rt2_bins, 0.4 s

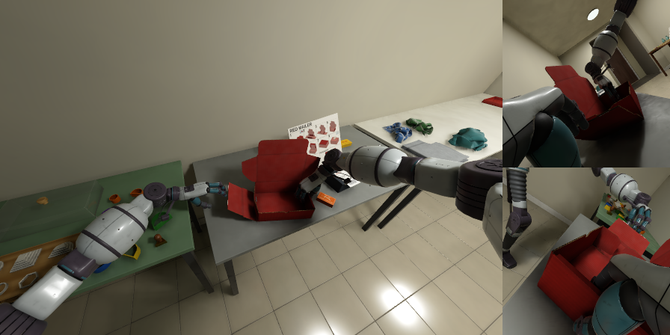R 696 -279 809, 1 3 -100, -28 96 3, 3, tips 25 43 154, 31 69 153, 8 65 146. L 645 167 870, 22 -54 -81, -30 75 -59, 76, tips 21 -10 153, 29 -106 155, 6 -105 154. Base. Head 0 42. Camera 157 0 1516, 74 0 -67, 0 -100 0

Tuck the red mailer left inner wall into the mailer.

0 128 128 128 128 128 128 255 128 128 128 128 128 128 128 128 128 131 108 125 127 128 127 129 128 127 128 128 130 128 128 131 128 128 128 128 128 128
